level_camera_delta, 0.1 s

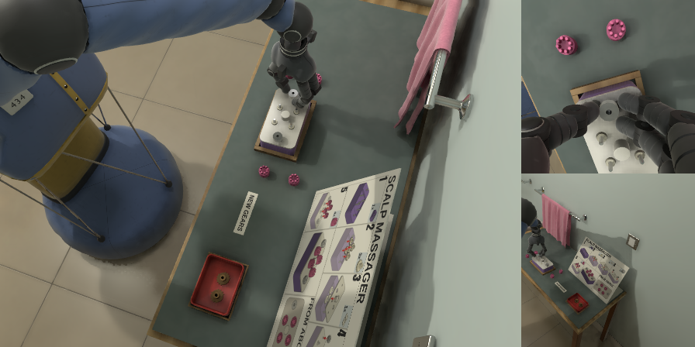R 24 1026 634, 0 100 0, 78 0 -63, 20, tips 0 -22 177, 15 21 178, -15 20 178. Camera 1114, -5 93 37, 100 5 0

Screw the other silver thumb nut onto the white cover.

R501499500500500500491t500505500i500497500m500495500
